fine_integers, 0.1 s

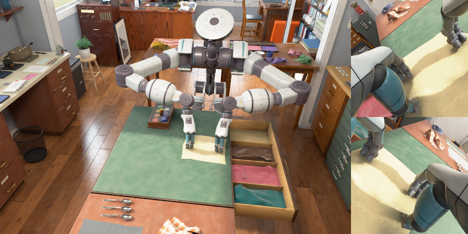R 689 -88 820, 0 0 -100, 99 12 0, 51, tips 22 26 152, 29 95 154, 6 99 153. L 699 85 820, 0 0 -100, -100 10 0, 56, tips 22 -22 153, 30 -97 154, 6 -99 154. Base. Camera 1984 13 1849, -83 -12 -55, -14 99 0
68871,-8840,81976,20872,23467,-28,5094,2179,2571,15210,2944,9547,15391,574,9863,15318,69893,8530,81995,-21066,23229,-11,5558,2158,-2204,15261,2999,-9664,15415,578,-9939,15351,0,0,0

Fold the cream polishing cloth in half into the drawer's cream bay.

69276,-8823,81776,20886,23483,-71,401,2479,5671,14410,2944,7247,14991,574,8363,15118,70305,8548,81596,-21063,23204,-24,403,2458,-5804,14361,2899,-7264,14915,578,-8439,15151,9,12,1
